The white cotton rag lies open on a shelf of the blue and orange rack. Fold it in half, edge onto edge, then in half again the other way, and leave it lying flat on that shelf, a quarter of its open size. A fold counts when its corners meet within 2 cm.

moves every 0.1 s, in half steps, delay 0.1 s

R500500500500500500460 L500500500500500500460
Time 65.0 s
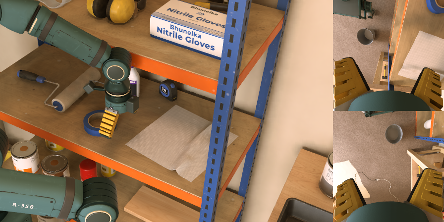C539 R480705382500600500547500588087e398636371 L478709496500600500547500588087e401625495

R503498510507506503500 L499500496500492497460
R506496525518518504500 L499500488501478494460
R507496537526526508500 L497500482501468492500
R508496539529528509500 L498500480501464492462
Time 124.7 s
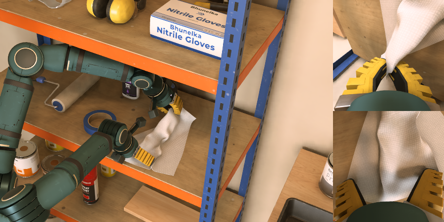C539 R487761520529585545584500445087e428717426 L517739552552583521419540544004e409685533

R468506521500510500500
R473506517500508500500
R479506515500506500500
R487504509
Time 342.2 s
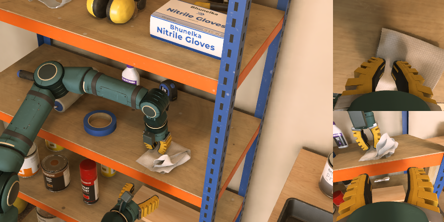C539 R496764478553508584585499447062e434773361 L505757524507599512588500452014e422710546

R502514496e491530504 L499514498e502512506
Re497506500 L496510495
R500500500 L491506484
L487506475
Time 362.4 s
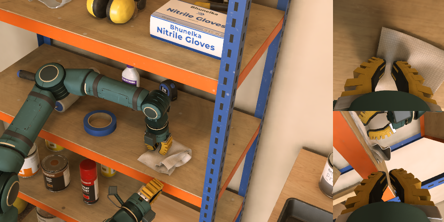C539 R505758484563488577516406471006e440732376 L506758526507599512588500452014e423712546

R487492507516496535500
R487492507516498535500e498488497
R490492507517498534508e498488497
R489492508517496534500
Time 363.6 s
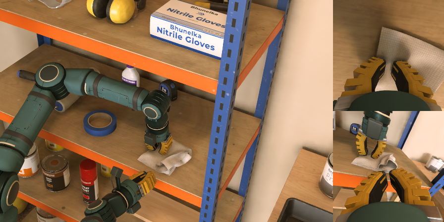C539 R498753488560506579573455448006e439729373 L506758526507599512588500452014e423712547

R489492508517496534500
R489492505517496534500
R489492508516498535500
R489494515512498531500
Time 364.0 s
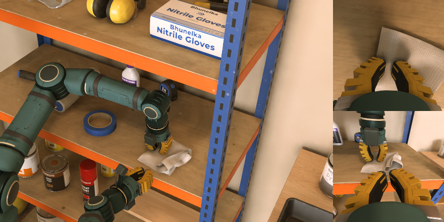C539 R495751489556512582583484446006e438728372 L506758526507599512588500452014e423712547

R488496528510498525500
R487502544508498514500
R488504558
R496506562
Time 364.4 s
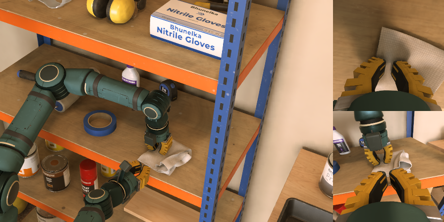C539 R493751496553514584585500447006e439728378 L506758526507599512588500452014e423712547

R506506560
R517508554
R522510551
R524512540
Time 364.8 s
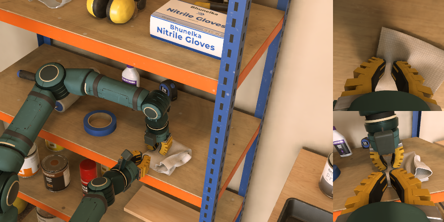C539 R494752507553514584585500447006e440730387 L506758526507599512588500452014e423712547

R518516529
R512518513
R510518503
R513512493
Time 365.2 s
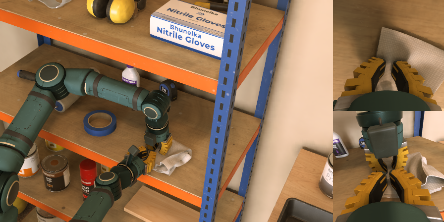C539 R498755513553514584585500447006e441734395 L506758526507599512588500452014e423712547

R516508491
R519502489
R521502488
R521500488
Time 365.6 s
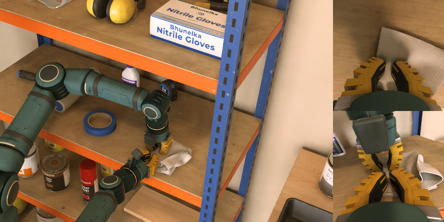C539 R500757511553514584584500447006e441736394 L506758526507599512588500452014e423712547

R521500488
R521500488
R521502488
R521502488
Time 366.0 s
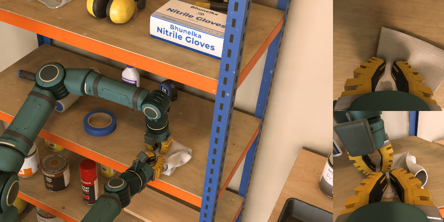C539 R505756508553514584585500447006e441737393 L506758526507599512588500452014e423712547

R500500500 L501500502
R492500506
L500502500
hold
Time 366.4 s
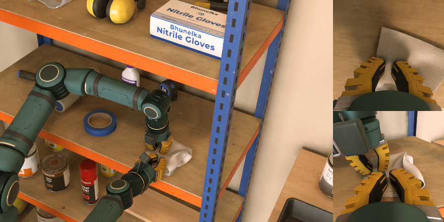C539 R505756508553514584584500446006e441737393 L506758526507599512588500452014e423712546

hold
hold
R519500489
R535500477
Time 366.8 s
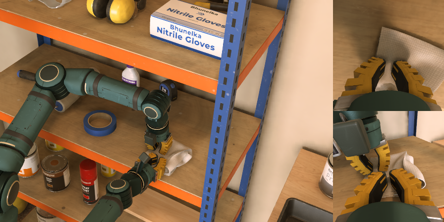C539 R505756508553514584585500447006e441737393 L506758526507599512588500452014e423712546

R538500475
R527500483
R521500488
R521502488
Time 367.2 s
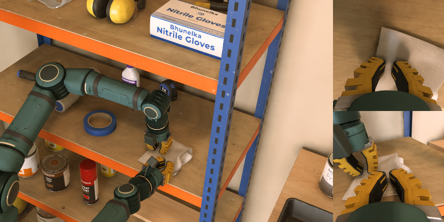C539 R512756504553514584585500447006e442738392 L506758526507599512588500452014e423712546

R521502488
R521500488
R519496486
R518490487
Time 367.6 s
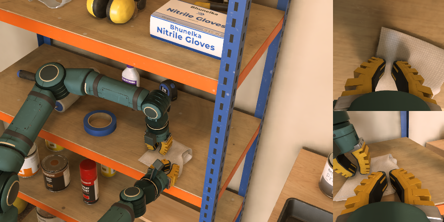C539 R516756501553514584585500447006e442739392 L506758526507599512588500452014e423712546

R518482487
R512476486500500500540
R498478477500502500540
R483482466500500500540
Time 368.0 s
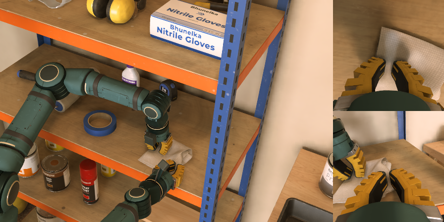C539 R519753498553514584584500446006e441736390 L506758526507599512588500452014e423712546

R469490454500500500540
R462494451500500500537
R453500460
R448504476
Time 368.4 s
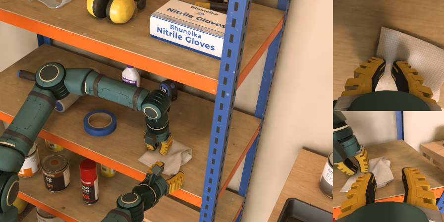C539 R512750489554514583584500446048e440733377 L506758526507599512588500452014e423712546

R439512495
R441514508
R463510510
R486504505
